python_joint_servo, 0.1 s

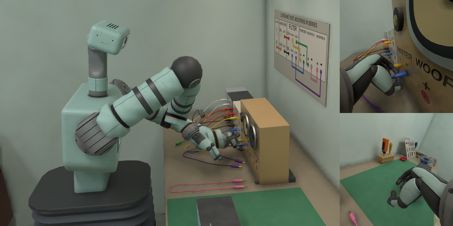R joints 129 24 -113 121 -134 110 -14, 429 -62 973, 52 6 -85, 26 -96 9, 12, tips 14 23 90, 14 56 92, 5 37 62. L joints 47 41 -53 96 46 -139 -158, 569 300 845, 66 21 -72, 6 -97 -23, 2, tips 13 -27 90, 16 -45 93, 6 -37 53. Torso joints 228. Base. Camera 288 -1239 1562, -1 94 -33, 100 -2 -9
right.servo_j([2.259, 0.421, -1.975, 2.106, -2.330, 1.923, -0.243])
right.gripper.move(0.012)
right.move_thumb(0.014, 0.023, 0.090)
right.move_index(0.014, 0.056, 0.092)
right.move_middle(0.005, 0.037, 0.062)
left.servo_j([0.817, 0.717, -0.930, 1.674, 0.797, -2.418, -2.764])
left.gripper.move(0.002)
left.move_thumb(0.013, -0.027, 0.090)
left.move_index(0.016, -0.045, 0.093)
left.move_middle(0.006, -0.037, 0.053)
torso.move(0.228)
base.move(0.000, 0.000, 0.000)

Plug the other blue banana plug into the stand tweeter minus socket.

right.servo_j([2.257, 0.422, -1.977, 2.101, -2.331, 1.919, -0.246])
right.move_thumb(0.014, 0.022, 0.090)
right.move_index(0.014, 0.057, 0.092)
left.servo_j([0.844, 0.712, -0.945, 1.635, 0.790, -2.381, -2.781])
left.gripper.move(0.000)
left.move_thumb(0.017, -0.047, 0.078)
left.move_index(0.021, -0.025, 0.076)
